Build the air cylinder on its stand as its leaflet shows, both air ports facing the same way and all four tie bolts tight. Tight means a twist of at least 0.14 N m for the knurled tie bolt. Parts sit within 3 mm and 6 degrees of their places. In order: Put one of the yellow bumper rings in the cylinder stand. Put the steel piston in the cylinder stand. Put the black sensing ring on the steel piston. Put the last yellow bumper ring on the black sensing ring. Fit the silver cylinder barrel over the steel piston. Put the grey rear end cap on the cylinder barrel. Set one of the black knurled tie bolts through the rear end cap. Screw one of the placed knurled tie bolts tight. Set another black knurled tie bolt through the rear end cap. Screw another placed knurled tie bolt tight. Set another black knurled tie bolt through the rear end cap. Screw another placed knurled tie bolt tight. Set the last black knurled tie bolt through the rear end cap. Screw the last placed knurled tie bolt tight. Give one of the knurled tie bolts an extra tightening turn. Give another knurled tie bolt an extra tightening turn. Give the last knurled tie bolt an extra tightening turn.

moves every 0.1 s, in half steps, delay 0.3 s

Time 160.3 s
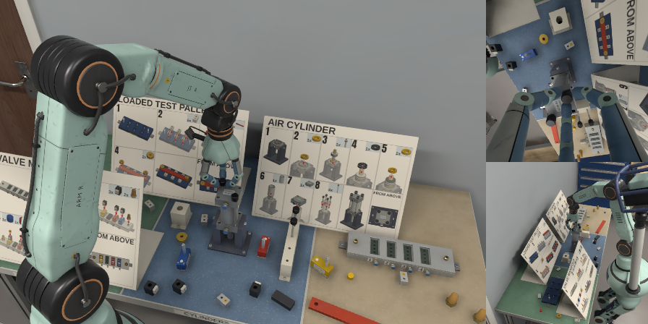C542 R487692443500600500581500558020t500482646i515509646m484509647e439584386

R500500500502396501500
R500500500500396500500
R500500500500396500500
R500500500500398500500
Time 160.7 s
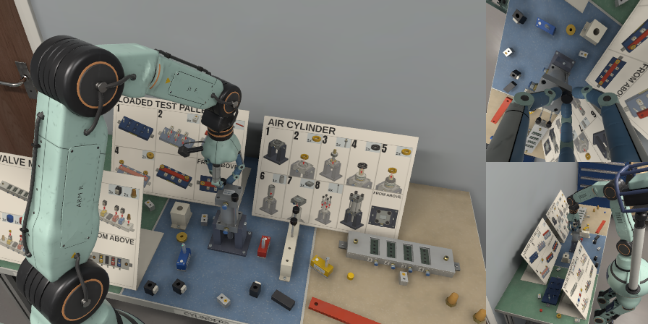C542 R487692443500600501516499599020t500482646i515509646m484509647e439584386

R500500500500396500500
R500500500500396500500
R500500500500398500500
R500500500500396500500
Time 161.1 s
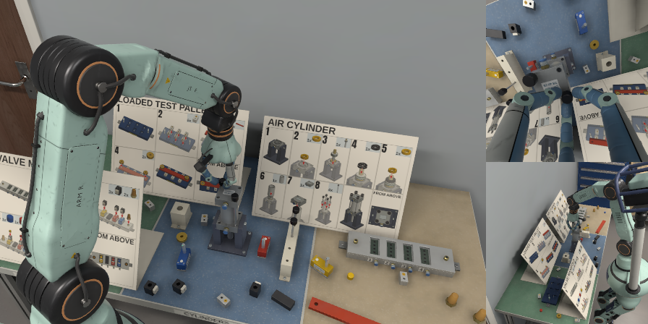C542 R487692443500600500441500581020t500482646i515509646m484509647e439584386

R500500500500396500500
R500500500499396502500
R500500500499402502500t500504500i496498500m505498499
R500500500500438500500
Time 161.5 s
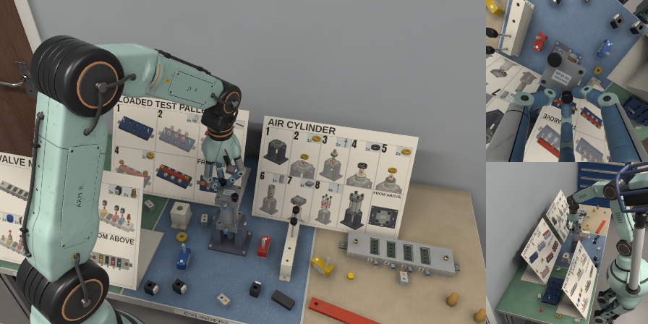C542 R487692443500600500401500515020t500482646i515509646m484509647e439584386

R500500500500474500500m505498500
Rt500500499i499499499m502500499
Rt500504498i494496497m507497497
Rt500508496i489493494m512494493
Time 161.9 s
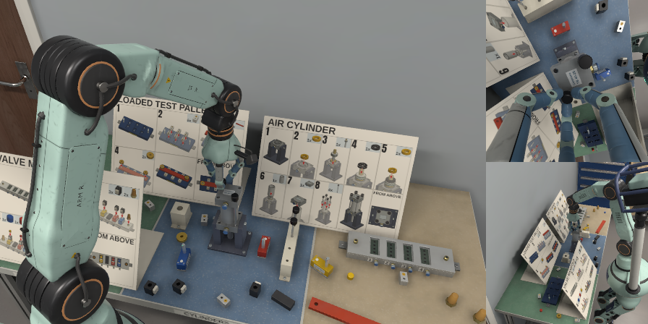C542 R487692443500600500409500458015t500484646i514508647m486507647e439584387

Rt500510495i487492492m514493492
R500500500501508498500t500509496
R500500500501544498500
R500500500500582500500
R500500500500600500500
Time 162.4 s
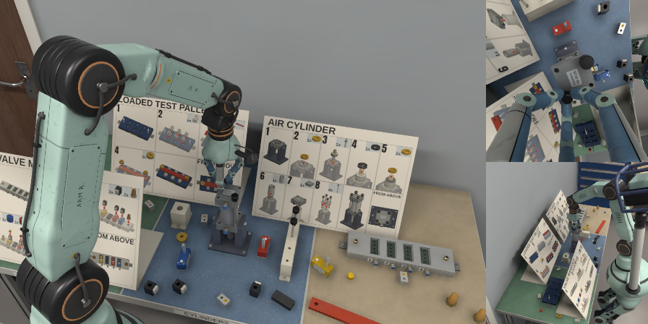C542 R487692443500600500409500458013t500486645i512507646m487507646e439584387

R500500500500604500500
R500498500500604500500
R500500500500604500500
R500500500498604499500
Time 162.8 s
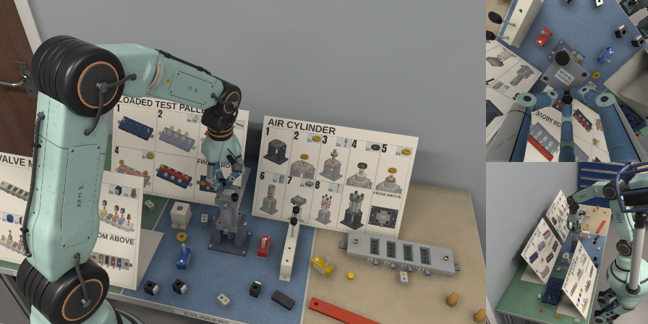C542 R487692443500600500402500517013t500486646i513507646m488507646e439584386

R500498500498604499500
R500500500500604500500
R500500500501604498500i487494493m512493493
R500498500500606500500
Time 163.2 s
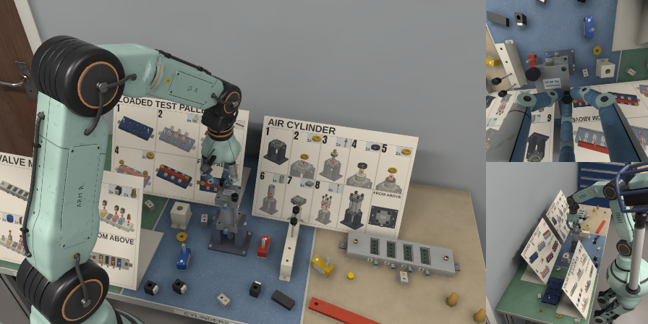C542 R487692443500600500444500583013t500486646i513507646m488507646e439584387

R500500500500604500500
R500500500500604500500
R500498500500602500500
R500500500498604499500
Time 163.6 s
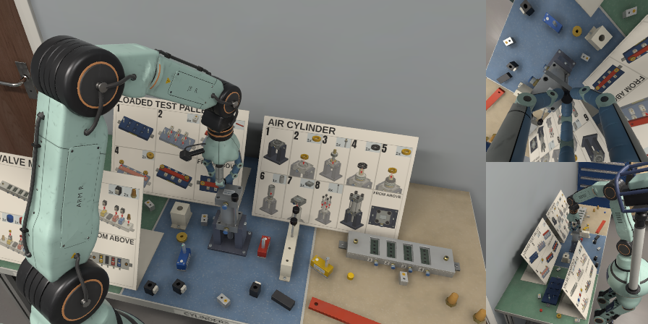C542 R487692443500600500520500598013t500486646i513507646m488507646e439584386

R500500500498606499500
R500500500501604498500
R500500500501604498500
R500498500500604500500
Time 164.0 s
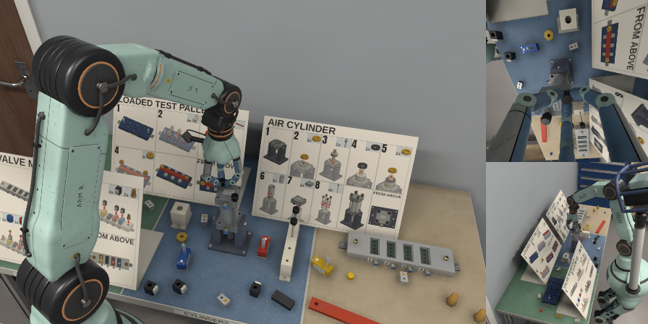C542 R487692443500600500583500556013t500486646i513507646m488507646e439584387

R500500500500604500500
R500500500500604500500i486495493m512492493
R500498500498604499500
R500500500498604499500
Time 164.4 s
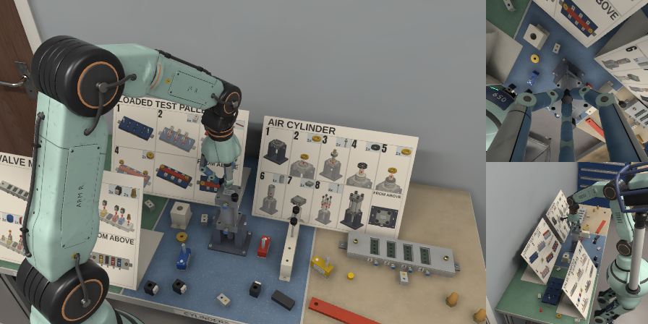C542 R487692443500600500595500470013t500486646i513507646m488507646e439584386

R500500500501604498500
R500498500501604498500
R500498500500604500500
R500500500498604499500
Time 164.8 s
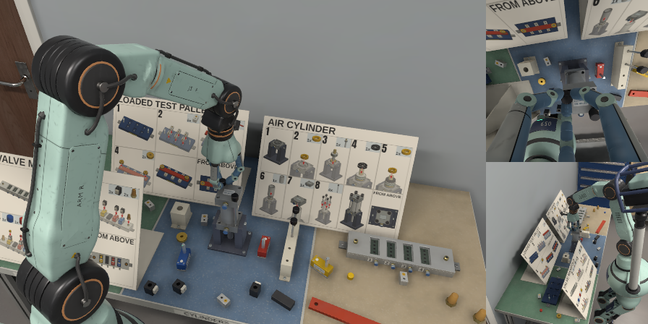C542 R487692443500600500554500416013t500486646i512507646m487506646e439584387

R500500500498596499500
R500498500500558500500
R500498500500522500500
hold
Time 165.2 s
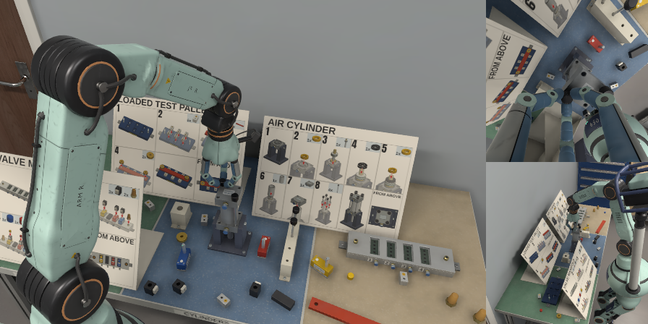C542 R487692443500600500479500402013t500486646i513507646m487507646e439584386

hold
hold
hold
hold
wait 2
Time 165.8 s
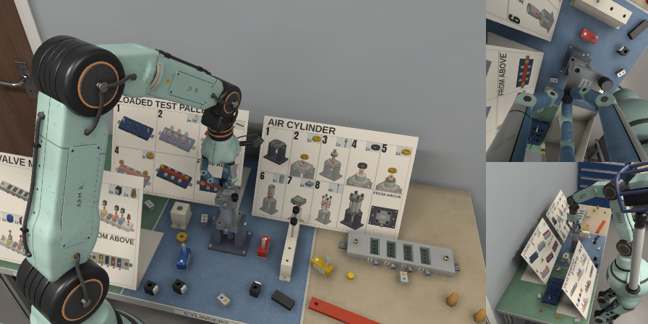C542 R487692443500600500462500407013t500486646i513507646m488507646e439584387

Rt500504498i493497497m506496497
R500494500500498500500t500499500i499500500m501500500
R501474498501496498500t500498500i502501500m498501500
R503454499501492498500t500496500i503502500m496502500
R511452494504482495500t500494500i506503499m494503499
R523462490505472491500i505503500m494503500
R535478486504466489500t500496500
R543492482504466489500t500498501i502502501
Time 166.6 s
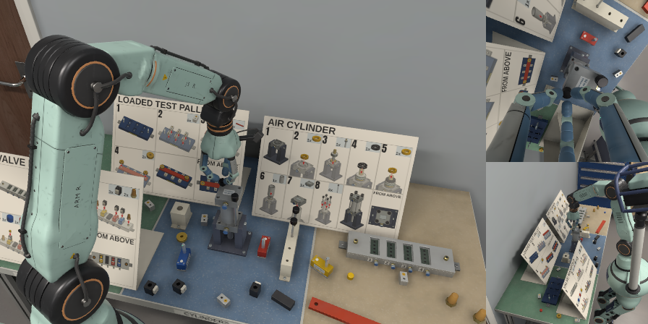C542 R487687443501600500466501406017t500483646i514508646m486508646e437582384

R546504481502466488500
R546510481502466488500m500501500
R544514480502466488500
R542518480503466486500
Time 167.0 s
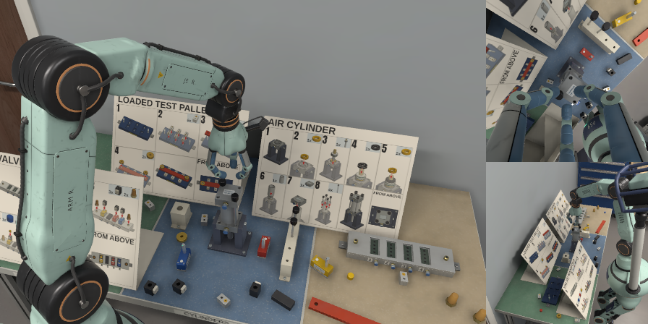C542 R494682440508600505489506401028t500478646i519511646m480511646e435581380

R541520482501466485500
R541520482499466485500
R543522482499466485500
R541526483499466485500
